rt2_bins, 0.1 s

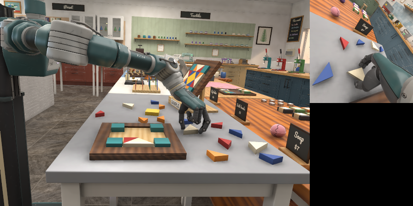R 663 -267 19, 0 0 -100, 88 -47 0, 47, tips 15 16 124, 23 78 125, 7 78 125, -10 40 66, -22 39 59. Base. Camera 472 -978 261, 8 97 -22, 100 -7 5

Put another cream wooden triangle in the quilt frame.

0 128 128 128 128 128 128 182 128 131 128 128 125 128 128 125 129 128 128 128 128 128 128 128 128 128
